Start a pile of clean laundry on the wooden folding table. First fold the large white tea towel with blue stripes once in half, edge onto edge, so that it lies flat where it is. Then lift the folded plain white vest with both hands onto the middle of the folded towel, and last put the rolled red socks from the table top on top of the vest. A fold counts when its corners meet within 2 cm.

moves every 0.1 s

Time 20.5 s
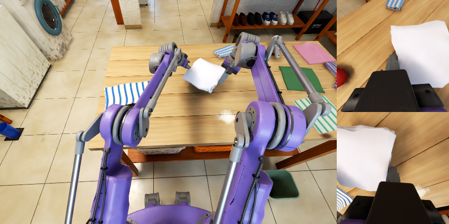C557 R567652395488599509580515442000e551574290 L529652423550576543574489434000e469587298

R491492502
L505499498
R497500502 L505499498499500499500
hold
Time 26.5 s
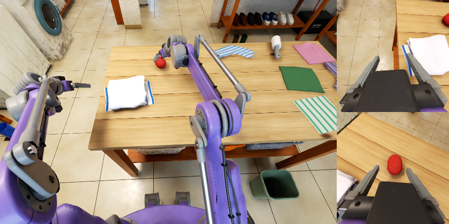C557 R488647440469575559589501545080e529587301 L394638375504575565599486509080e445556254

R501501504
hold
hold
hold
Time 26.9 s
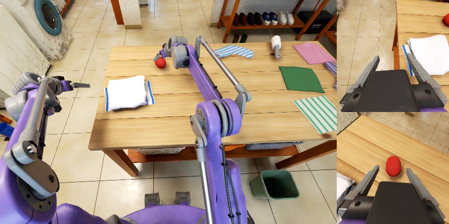C557 R489648441469573560589500546080e529587302 L393638375504575565599486509080e445556254

R498511506
R496523512
R495527515
R496525515
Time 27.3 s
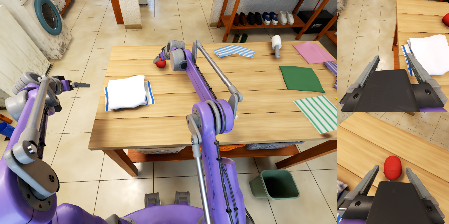C557 R487657445469573560589500546080e528594306 L393638375504575565599486509080e445556253

R496521513
R496516510
R495514509
R495513509
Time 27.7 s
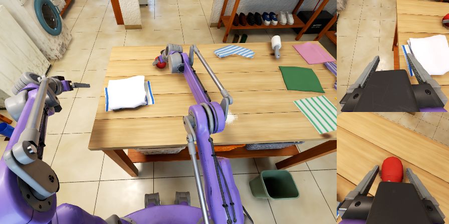C557 R485664450469573560589500546080e526603311 L393638375504575565599486509080e445556254

R497508505
hold
R500500500
R500500500500500500460
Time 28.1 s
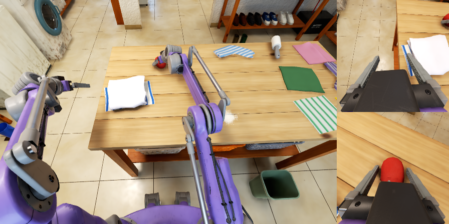C557 R485665451469573560589500546080e526606312 L393638375504575566599486509080e445556254

R500500500500500500460
R500500500500500500460
R500500500500500500466
hold
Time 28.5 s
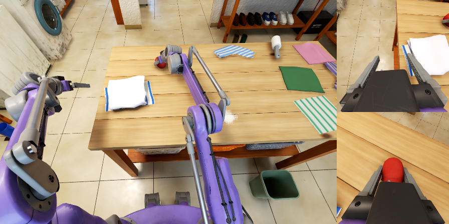C557 R485665451469573560589500546054e526606312 L393638375504575565599486509080e445556254

hold
R500497500
R499485499
R498472498
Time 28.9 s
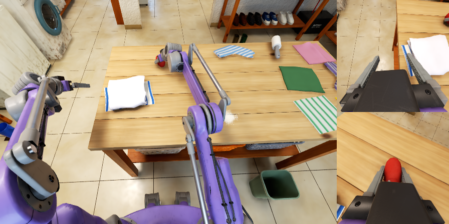C557 R484661451469573560589500546044e526606312 L393638375504575565599486509080e445556254

R494462492
R491459487
R493473490501500500490
hold
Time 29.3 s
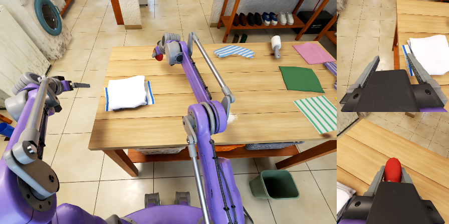C557 R482648447469573561589500546043e525598308 L393638375504575566599486509080e445556254

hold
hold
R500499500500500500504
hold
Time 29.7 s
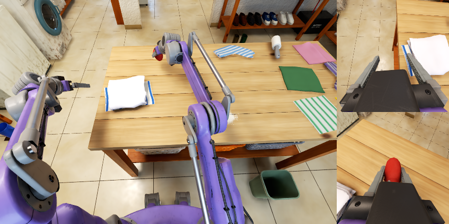C557 R482647447469573561589500546042e525598308 L393638375504575565599486509080e445556254

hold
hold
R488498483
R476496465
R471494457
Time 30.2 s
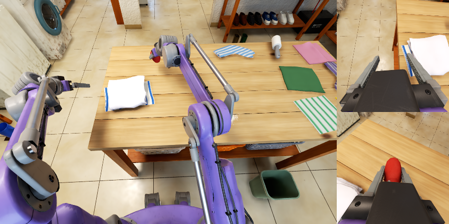C557 R477647440469573561589500546043e524589302 L393638375504576565599486509080e445556253

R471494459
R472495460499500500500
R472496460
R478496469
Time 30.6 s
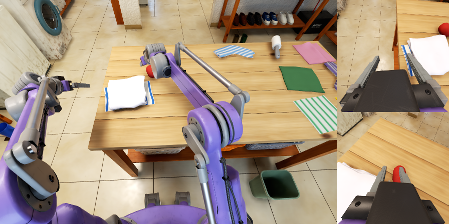C557 R464645422469573561589500545036e522576290 L393638375504575565599486509080e445556254

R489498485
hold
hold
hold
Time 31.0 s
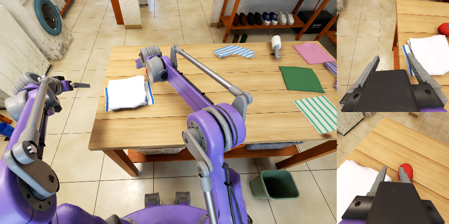C557 R461644418469573561589500546036e522574288 L393638375504575565599486509080e445556253

hold
R510502503496502498540
R521504507491504496540
R525506509488505495540
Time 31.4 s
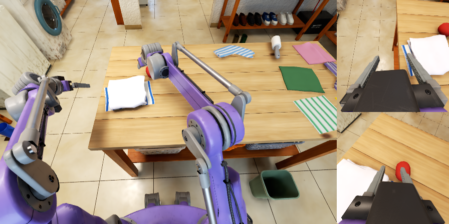C557 R466645420473578557590500543052e522576290 L393638375504575566599486509080e445556254

R524508508489505495528
R518514508492503496500
R513520510494502497500
R505525510
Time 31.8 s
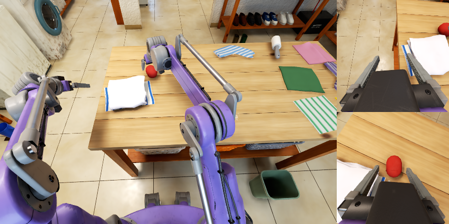C557 R474651424480586547592500538080e521584297 L393638375504575566599486509080e445556254

R499527510
R496524508
R496519508
R497517508
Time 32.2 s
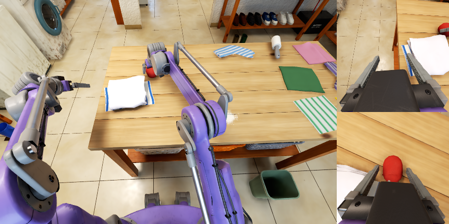C557 R473661428481586547593500538080e520590302 L393638375504575565599486509080e445556254

R497516507
R498510504
hold
hold
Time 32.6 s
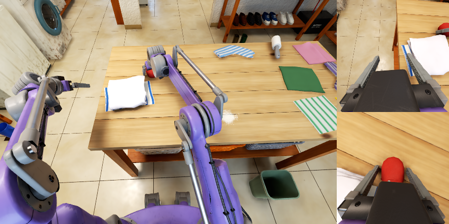C557 R472665429481586547593500538080e519593304 L393638375504575565599486509080e445556254

R500500500500500500460
R500500500500500500460
R500500500500500500460
R500500500500500500469
